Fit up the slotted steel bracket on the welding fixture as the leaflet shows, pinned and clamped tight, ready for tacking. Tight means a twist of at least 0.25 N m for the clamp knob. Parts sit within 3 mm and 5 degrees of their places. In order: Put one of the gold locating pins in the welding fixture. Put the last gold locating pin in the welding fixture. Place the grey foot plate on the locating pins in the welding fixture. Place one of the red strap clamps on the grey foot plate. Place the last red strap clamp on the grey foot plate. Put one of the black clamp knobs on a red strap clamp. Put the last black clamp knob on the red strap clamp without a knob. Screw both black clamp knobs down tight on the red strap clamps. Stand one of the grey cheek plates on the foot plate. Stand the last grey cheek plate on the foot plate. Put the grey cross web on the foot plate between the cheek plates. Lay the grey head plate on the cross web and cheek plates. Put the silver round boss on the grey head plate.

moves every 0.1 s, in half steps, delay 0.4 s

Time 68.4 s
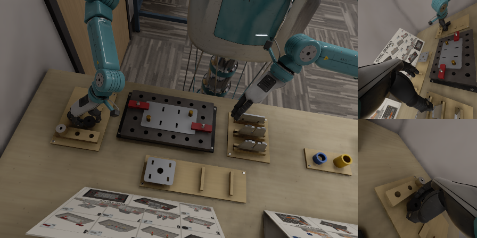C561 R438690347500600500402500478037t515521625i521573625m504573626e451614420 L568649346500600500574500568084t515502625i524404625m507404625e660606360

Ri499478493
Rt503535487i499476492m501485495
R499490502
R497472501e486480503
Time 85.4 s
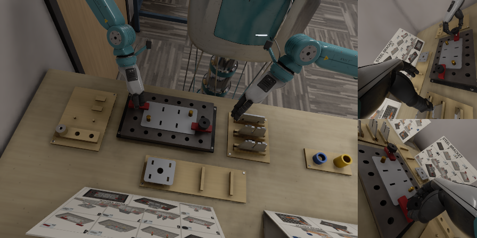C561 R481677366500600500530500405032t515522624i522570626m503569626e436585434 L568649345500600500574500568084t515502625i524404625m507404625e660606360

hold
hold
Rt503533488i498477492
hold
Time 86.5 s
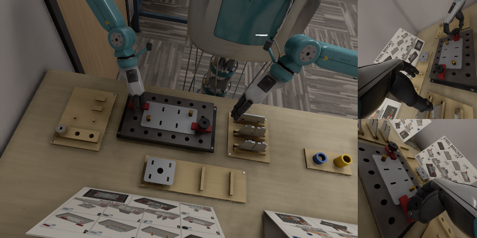C561 R481679366500600499530499405033t514522624i521570625m503570626e437586434 L567651346500600500573500568081t515501625i524406625m507405625e659607360

Rt500493500i500508500m500508500 L470560500497494501500t500490500i500512500m500512500
Rt500491500i499512499m501512499 L487546501t500490500i500512500m500512500e487514510
Ri499508499m501508499 L498526499t500490500i500512500m500512500e498504504
R501496498t500497500i499502500 L501512498t500489500i500506500m500505500
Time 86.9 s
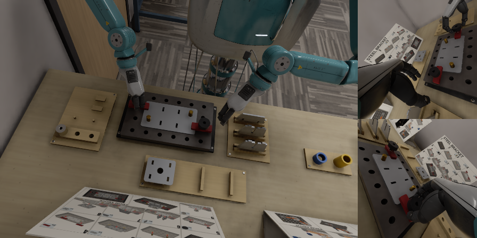C561 R480679366500600500530500405038t515520624i522573626m503572626e437587434 L557663346500600501570499572051t515488625i524422625m507421625e648616362

R500486500 L503504499t500488500i500505500m500505500
R499474502 Lt500496499i500504499m499503499
R499472502 Lt501486495i498510497m499511497
R500478500 Lt500497499i500501499m500501499
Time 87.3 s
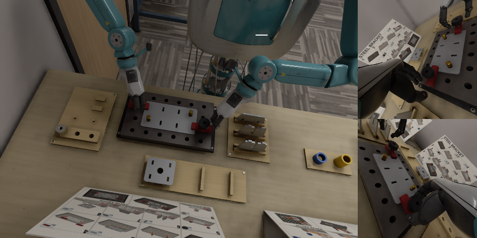C561 R480679367500600500530500405057t515512624i521584625m504583625e437587434 L553673346500600500568500573024t515476625i524437626m507437625e643620364

R501486498 Lt501489497i499504499m500503499
R501492498 Lt501484494i499506498m500505497
R500496500 Lt499505502i501497501m500498501
Lt499508503m500496502
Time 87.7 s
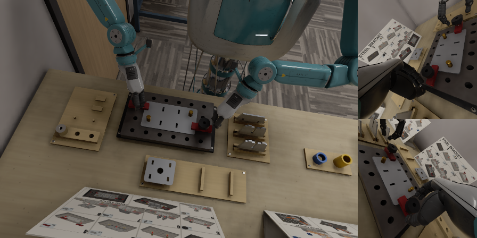C561 R481675367500600500530500405057t515511624i521583625m504583625e436583434 L553674346500600500568500573005t516464623i523445624m506444624e644620364

hold
hold
hold
R484502491t501507500i500495500m500495500
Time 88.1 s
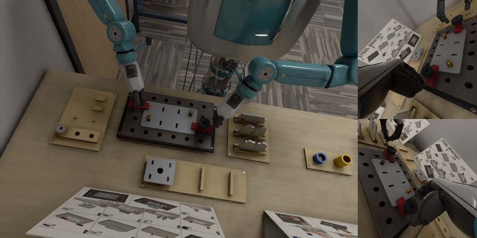C561 R480673366500600500530500405057t515511624i521583625m504583625e436582434 L553674346500600500568500573000t516456622i523446624m506447623e644620364

R471502482t501512500i500489500m500489500
R464500477t500512500i500488500m500488500
R464500477t500511500i500488500m500488500
R473500482t500510500i500487500m500488500
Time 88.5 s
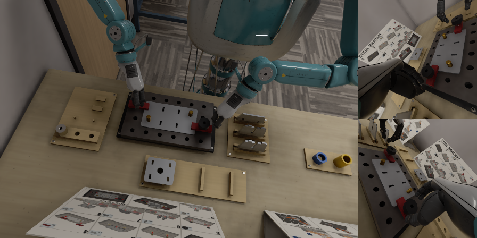C561 R480673366500600500530500405056t515511624i521583625m504583625e436582434 L553674346500600500568500573006t515463624i524443625m506443625e644620364

R485504489t500510500i500488500m500488500 L502502501
R493514495t500509500i500494500m500495500 L502514501
R497524503t500504500i500496500m500496500 L497524497
R498520521t500500499m500499500 L480520481
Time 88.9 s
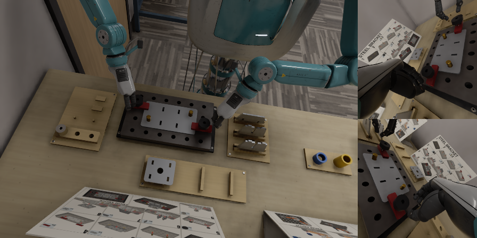C561 R473673362500600500530500405027t515525625i521568626m504568625e435581434 L553674346500600500568500573006t515463624i524443625m506443625e644620364

R498510540t500505498i500494498m500497499 L461510464
R511502558t500502500i500499500m500499500 L445500460
R530500564t500503499i500498499m500499499 L437496470
R553502550t501508498i500495498m500497499 L429496488i500498501
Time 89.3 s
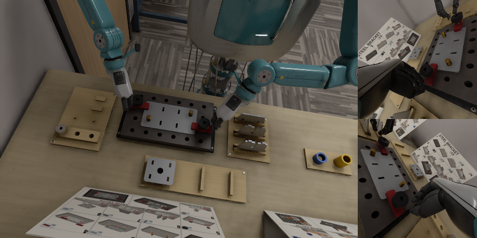C561 R472677362500600500530500405010t515534625i521559626m504559625e436583433 L553677345500600500568500573006t515463624i524443625m506443625e643621365

R573502528t500499501i501504501m500500501 L429500510e428500501
R575500496i501507502 L449500544e453508509
R563500468i501505502m500510505 L474498574t509502501
R534500445i500501500m500513506 L507500583t508507503
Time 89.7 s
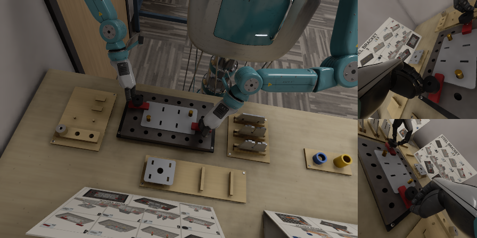C561 R475677373499600500530500404002t515537623i520552624m504557625e435578436 L541677338500600500568500574006t513464624i524443625m506443625e633620363

R505502431m499515507e507532466 L533502572t504511504
R476502427m499515507e506516466 L555502540t499503501
R459502438 L570504507
R438502472t496500500m500498499 L572504471501498498500
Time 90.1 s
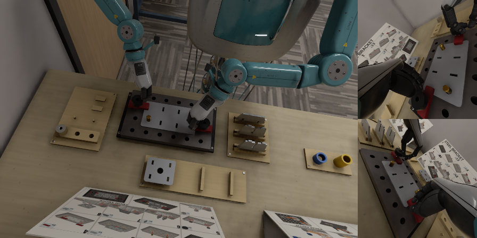C561 R488677371500600500529500404002t515536625i521558626m505549621e436586436 L533677347500600500568500573001t516459623i524442625m506443625e623621364

R422504507t491497500m500495497 L562506443m500499501
R426506537t491493501m500495497 L523506429m500497503e517474475
R445510560t492488503m500497499 L484502429m500498501
R482504566t499495501 L452500443i501493502m500499500
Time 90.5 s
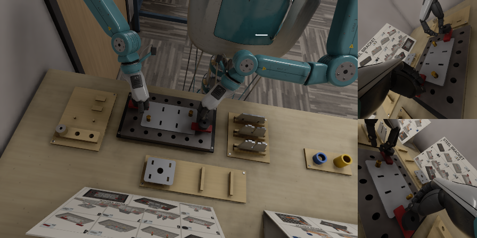C561 R484677358501600500530499405005t522540624i521557625m504564628e438590430 L544677354499600499568501573006t516464625i524442625m506445624e633624368

R516500565t502499500 L432500466i502489504
R547498549t503501500 L427500498i502490503
R573500528i501501501 L433500526t502498499i501496501
R577500493i501504502 L457500558i500501500
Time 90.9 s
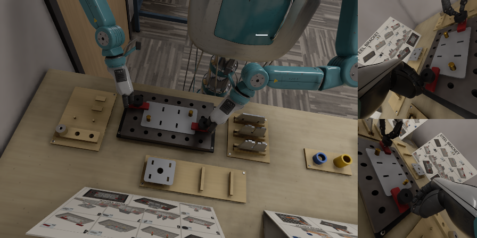C561 R471678367500600500530500405007t512535624i521557625m504558625e436582434 L548678341500600500567500574003t516464625i522450623m506442626e638620363

R572504467501498498500 L484498582t512503502i500503499e494518519
R540504445i500501500m500511505 L520502582t509511504e523520518
R508504432m500515507 L543506563t504511504e539518516
R475504423i500499500m500517508 L557506524t499503501m500504499
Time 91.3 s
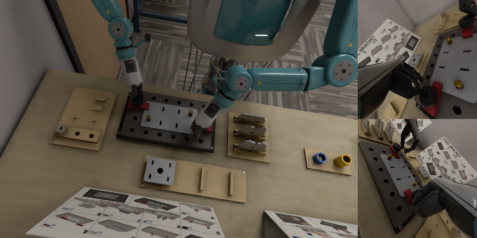C561 R481677375499600500529500404002t515536624i521556625m504550622e435579437 L535678340500600499567500574000t507456621i524439626m506442625e625620363

R454506433m499514506 L565506484t497500500
R436504465t496501500m499501500 L565504447m499503499
R425504499t491498501m500495498 L549506429t498499500
R433506537t491493502m500494498 L503504430m500496502
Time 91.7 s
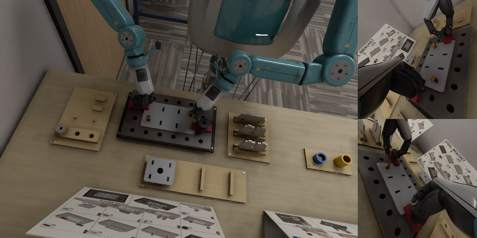C561 R488677364500600500530500405007t516536624i521558626m505557625e437590433 L539677355499600500568501573009t519465625i524442625m507439626e628624367

R453504561t494489503 L462504439i501494502
R485500567 L433502457i501491503e432486481
R516500565t501499500 L420502478i502487505
R551500555t503501500i500497499 L426500511i502491503
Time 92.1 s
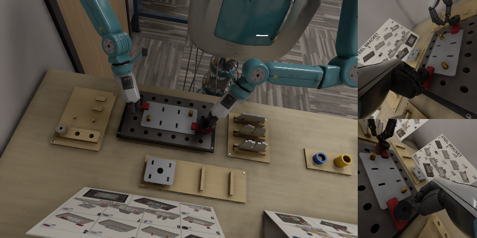C561 R476678359500600500530500405002t516542623i521557626m504560626e437588431 L550678346500600500568500574003t515464625i523448623m506444625e639622365

R576498536 L442498545t505499500i500499500
R578500500t502501500i501505501 L474500569t508503501i500503499
R571504469 L508504575t507508502
R541506443i500501500m500509504 L539506564t503509502
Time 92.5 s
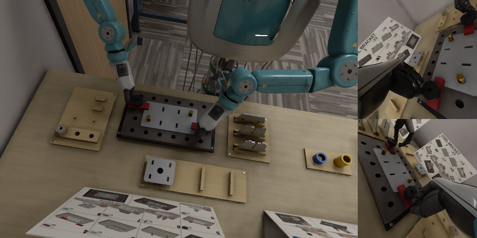C561 R474678373499600500530500405006t513535625i521554625m504558626e435579436 L538678337501600500567500574007t509464624i524440626m506443625e629619362

R508506432m500511505 L553502544t499502501e553510509
R478502428m500511505 L563504509t498500500e562496497
R462498435m500508503 L566504471t498499500m499503498e563486489
R444494464t496502499m499500500 L556504437m499501499
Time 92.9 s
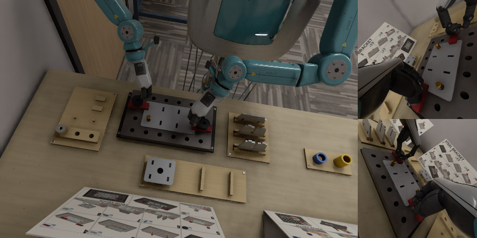C561 R488678372500600500530500405003t515536625i522557625m504550622e437586436 L535678351500600500568500574006t517463624i524442626m506442626e624623366

R425496497t491501499m500496499 L527502423
R427498535t488494501 L485500427m500498501
R447504560t490490503m500497499 L449500446i501492503
R480504570t495490503 L425498471i502489504
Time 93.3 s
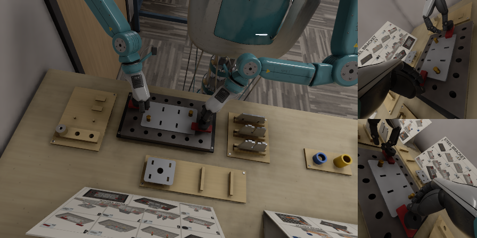C561 R485678359501600500530500405007t525538624i521557625m504562627e438591431 L547678352499600500568501573005t516464625i524444625m506446624e636623366

R510502569t501497500 L425496493i502489504e427494494
R548504557t503500500i500496499 L441494528i501497501
R577504534t503501500i501498500 L459496563t508498500i500502499
R574502498 L485500583t510505502
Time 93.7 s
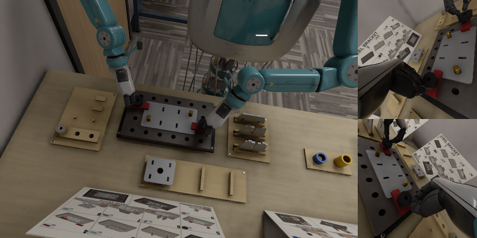C561 R472677366500600499530499405008t512537624i521561626m504558626e436582434 L544679339500600500567500574005t515464625i523446625m506443625e635619362

R568504472i500501500m500505502e510556480 L516504576t507511504
R541504443i500501500m500507503 L545504549t502508502i500501500
R510504428m500509504 L564500522t498502500m500501500e562502502
R478504426m500510504 L573500487
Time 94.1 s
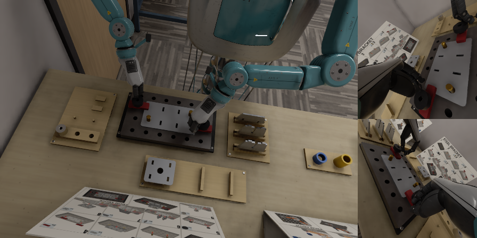C561 R481677375500600500530500405004t514536624i521556625m504552623e435580437 L533678345500600500568500573000t514455621i524441626m506442625e624620363

R462504435m500508503 L568502450m499502500
R442502463m500501500 L535504430t499499500m500498501
R423504492t492500500m500497499 L503502425
R429504514t492495501 L485500437
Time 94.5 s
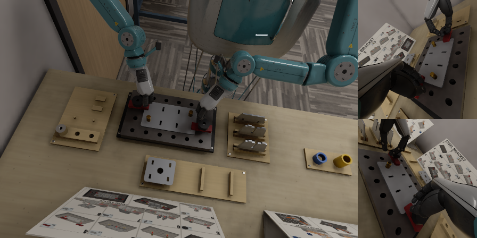C561 R488678365500600500530500405006t515536625i521557625m504557625e437590432 L543678355499600500568501573007t517465624i524442626m507444625e631623366

R450502521t493490502 L483496458i501494501
R477486514t499496501 L490486477i500498500e489484485
R491476507t501499500m500499500 L494476489
R497480501t502501500 L497482497i500501500
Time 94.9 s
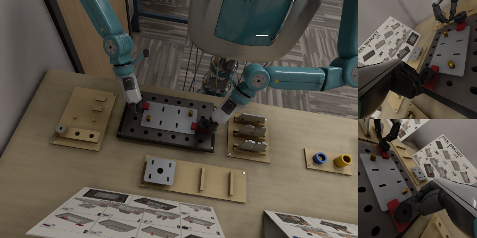C561 R477678359500600500530500405001t517542623i521557625m504559626e437588430 L549678341500600500568500574005t515464624i524445625m506443625e639620363

L497492501
hold
R500500500
hold
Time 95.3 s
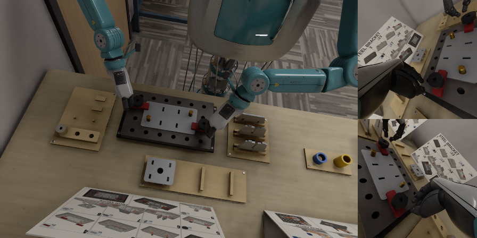C561 R472675361500600500530500405007t514536624i521557625m504558625e436582433 L547675337500600500568500574006t515464624i524442625m506443625e636617360

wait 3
Le499486487
Le494460467
Le490440457
L498498499e483432456
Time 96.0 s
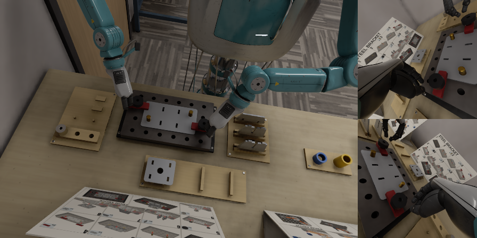C561 R472675361500600500530500405006t515536624i521557625m504557625e436581433 L547675337500600500568500574006t515464624i524443625m506443625e636616360

Le478430459
Le472430463
Le468430467
Le461430473
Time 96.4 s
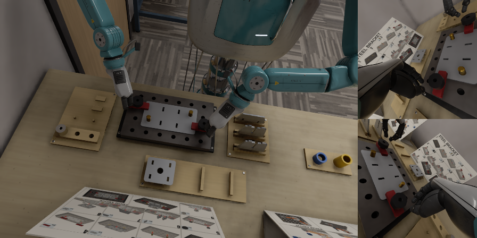C561 R472675361500600500530500405006t515536624i521557625m504557625e435581433 L547675337500600500568500574006t515464624i524443625m506443625e635610355

Le459430479
Rt500499500i500501500m500501500 Lt500501500i500499500m500499500e452432485
R510498506t500494500i500506500m500506500 L500500500501494498500t500506500i500494500m500494500e460452492
R530496517t500488500i500512500m500512500 L498500504501482498500t500512500i500488500m500488500e472484499
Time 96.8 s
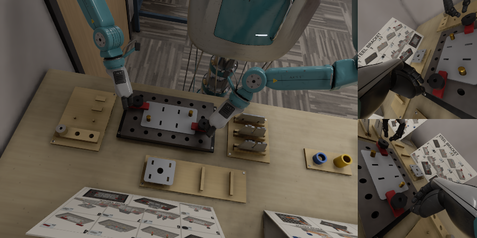C561 R472675361500600500530500405006t515536624i521557625m504557625e435582433 L547675337500600500568500574006t515464624i524443625m506443625e630595347

R540500523t501484500i500516500m500515500 L497502507500468500500t500516500i500484500m500484500
R540510523t501482500i500517500m500517500 L494500508500456500500t500517500i500483500m500483500
R530520517t500486500i500514500m500514500 L494500510500444500500t500514500i500486500m500486500e464528513
R514528508i500508500 L489500511500436500500m500492500e454530518
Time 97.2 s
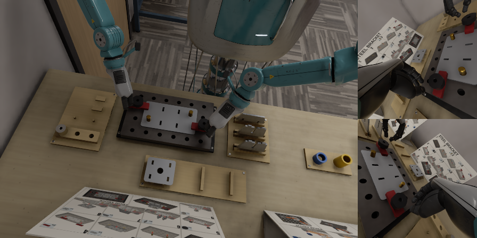C561 R472675362500600500530500405009t515535624i521559625m504559625e435581433 L547675337500600500566500575009t515465624i524441625m506441625e621583344

R501524503 L488500513500432500500e450536523
L490502513500430500500e450540527
L490502513498430499500e448538531
L490500513499430497500e447536534
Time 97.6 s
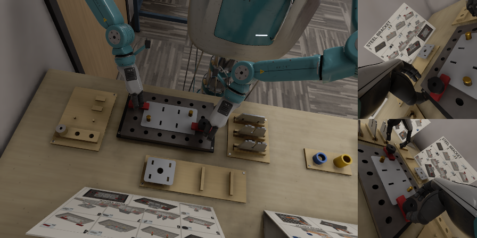C561 R480677366500600500530500405049t515515624i521579625m504579626e436584433 L546675339500600500541500591049t515484624i524421625m506421625e616587345

L491500511501430498500e448532537
L491500511500430500500e447530539
L491500511500432500500e449526540
L491500511500436500500e452522539
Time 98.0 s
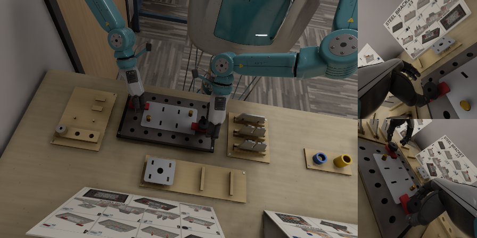C561 R480680366500600500530500405056t515512624i521582625m504583625e437586433 L544675341499600500492500600056t515488624i524417625m506418625e605594351

R500500500 L492504510498446499500e457516536
L494512508498458499500
L496522505500474500500
L500534500
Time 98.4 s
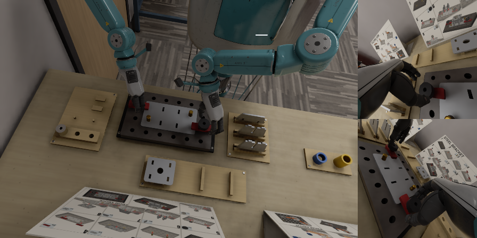C561 R480680366500600500530500405056t515512624i521582625m504583625e437586433 L542675344500600501444499583056t515488624i524417625m506418625e595601359

L502530501500498500500
hold
L500502500
hold
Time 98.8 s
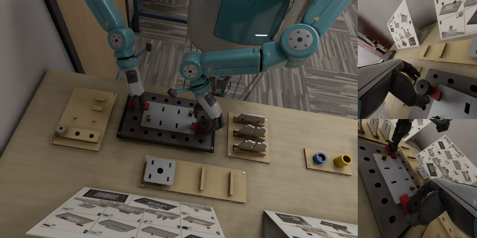C561 R480680366500600500530500405056t515512624i521582625m504583625e437586433 L540677346500600500421500561056t515488624i524417625m506418625e588604366

hold
Rt500504500i500497500m500496500 Lt500496500i500503500m500503500
Rt500510500i500491500m500491500 Lt500490500i500509500m500509500
Rt500513500i500488500m500488500 Lt500487500i500512500m500512500
Rt500511500i500488500m500488500 Lt500489500i500512500m500512500
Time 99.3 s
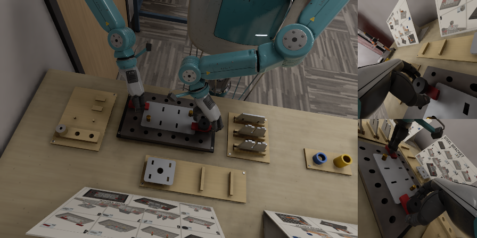C561 R480680366500600500530500405056t515512624i521582625m504583625e437586433 L541681346500600500420500560056t515488624i524417625m506418625e587606368

Rt500503500i500499500m500499500 Lt500500499i500502500m500501500
Rt501505499i499496499m500500499 Lt501493498i499502499m500501499
Rt501513497i499492498m500497498 Lt501483496i499506498m500505497
Rt502518495i499488497m500494498 Lt502479495i499509498m500508497
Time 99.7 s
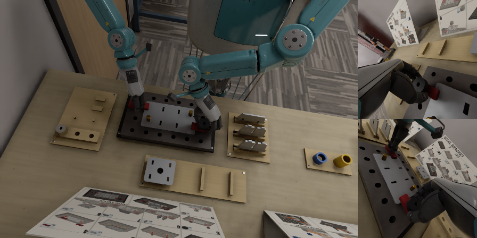C561 R480680366500600500530500405037t515521625i521573626m504573626e437586433 L541681346500600500420500560037t515479625i524427626m506428625e587606367

hold
Rt501519495i500485496m500491498 Lt502479494i498512497m499510497
R500500500500502500500 L500500500500504500500e506506502
R501500498500512500500t501520495 L500500500500522500500t501479495e521514496
R501502498500522500500i499485497 L500500500500540500500i499512498e536520487
R501502498500526500500t502521495 L500500500500550500500e544522483
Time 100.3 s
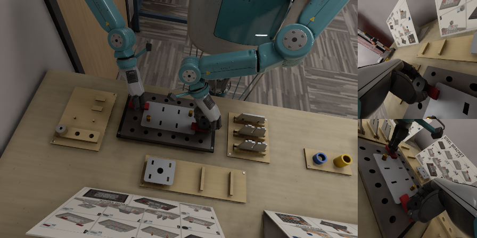C561 R480680366500600500530500405034t515523624i521572625m504572625e437586433 L541681346500600500420500560034t515477624i524428625m507429625e587606368

R500502500500526500500t503522494 L500500500500550500500e547524487
R500502500500526500500 L500500500500550500500e548522487
R500502500500526500500 L500500500500550500500e549522490
R498502499500526500500 L500500500500550500500e551522493
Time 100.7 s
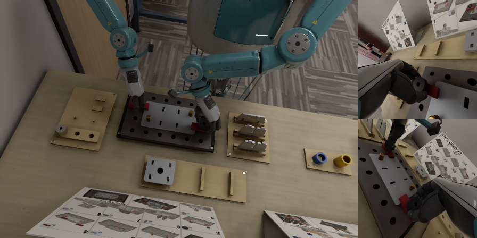C561 R481680366500600500523500403033t514523624i522571625m504571625e437587433 L541681346500600500430500571033t515477624i523428625m506429625e591608366

R500502500500526500500 L500502500500550500500e550520495
R500502500502526501500 L499502502500550500500e552520495
R500502500502526501500 L499500502500550500500e553520498
R500502500500528500500 L502500501500550500500e552512495
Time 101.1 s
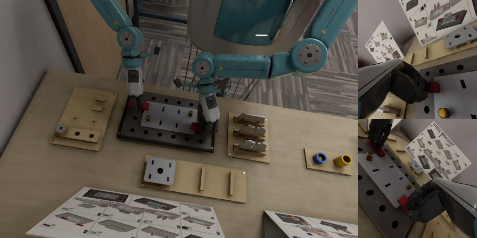C561 R481680366500600500504500400033t514523624i522570626m504571625e438590434 L541681346500600500460500592033t515477624i524428626m506429625e600613364

R500502500500528500500 L500500500500550500500
R500502500500526500500t506522494 L500500500500550500500
R499502502500526500500 L499500502502550501500
R499502502500526500500 L499500502502550501500
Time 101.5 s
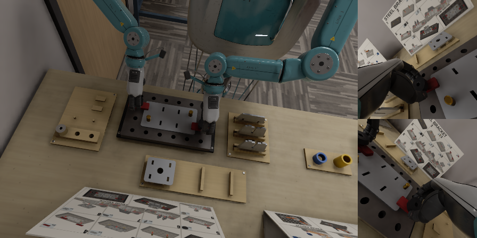C561 R481680366500600500486500401033t513523624i522570626m504571625e439594434 L541681346500600500495500600033t515477624i524428626m506429625e611617363

R499502502502526501500 L498500504500550500500e532474474
R500502500502528501500t508522494i498486496 L498500504500550500500
R498502499500528500500 L498498504502550501500
R499502502500528500500 L498498504502552501500
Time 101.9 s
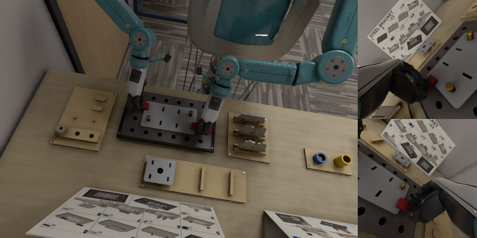C561 R481680366500600500468500405033t512523624i522570626m504572626e441598434 L541681345500600500531500595033t515477624i524428626m505429625e620615359

R499502502500528500500t510523494m500491497 L496498505502552501500t499480494m501509497e515464478
R499502502500528500500e513520490 L496498505502552501500
R498502504500528500500 L496498505500552500500t496480494i499514496
R498502504502528501500t512523494 L498498506500552500500
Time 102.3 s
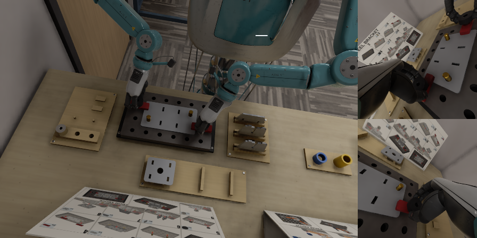C561 R481680366500600500451500413033t511523624i522570625m504572626e443603433 L541681345500600500563500578033t516476624i524427626m505429625e626610355

R498502504503528499500 L497498507502552501500
R498502506501528498500 L497498507502552501500t493481494i499514497e479450478
R498502506500526500500t513523494 L497498507502548501500e475454483
R498502506502518501500 L498498506500532500500t491481494i499512497m502510497e480470490
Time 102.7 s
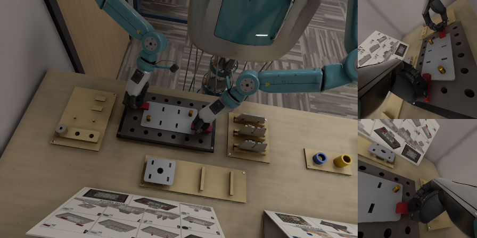C561 R481680366500600500436500424033t510523624i522570625m504572625e445607432 L541681345500600499586500551033t519476624i524427626m505430625e628602350

R498502506502510501500t514522494 L499498502
Lt490480494
hold
Rt515522494
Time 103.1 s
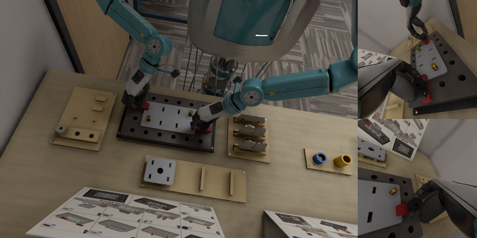C561 R481680365501600500423500436033t510523624i523569625m504572625e448612430 L541681346500600500598500518032t520476624i524429625m505429625e625594346

Lt488480494i499510498
hold
L498496504
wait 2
L500498504500520500500e482472492
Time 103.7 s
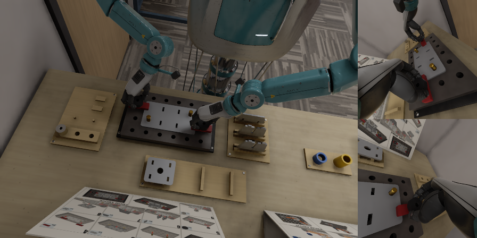C561 R481680365500600500422500438033t512523624i523570625m504572625e449612430 L541681346500600500599500514032t520476624i524429625m506429625e625592346

L500498506503536499500e453438487
L500496504501538498500e442432489
L500496500498528499500
L500496500497524501500
Rt514522494i496485496 L502496501499524502500
L501496503500520500500
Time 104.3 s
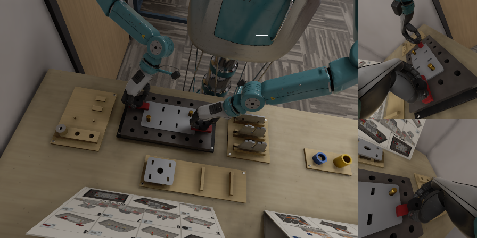C561 R481680365500600500422500438033t513523624i523570625m504572625e449613430 L541681346500600501600500503032t520476624i524430625m506429625e621588345

hold
hold
Lt487480494i500505499
hold
